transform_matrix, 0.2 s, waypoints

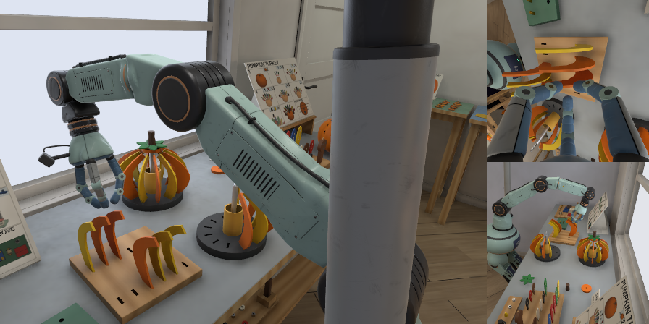R 532 39 158, -42 4 -91, 73 -58 -37, 21, tips 0 -18 146, 16 9 146, -16 9 147. Base. Camera -90 413 564, 53 -75 -40, -80 -60 8
matrix: 0.541 0.728 -0.422 0.532 0.814 -0.579 0.044 0.039 -0.213 -0.367 -0.906 0.158; gripper: 0.021; thumb: 0.000 -0.018 0.146; index: 0.016 0.009 0.146; middle: -0.016 0.009 0.147
base: 0.000 0.000 0.000

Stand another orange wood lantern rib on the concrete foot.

matrix: 0.541 0.727 -0.421 0.529 0.814 -0.580 0.044 0.038 -0.212 -0.367 -0.906 0.150
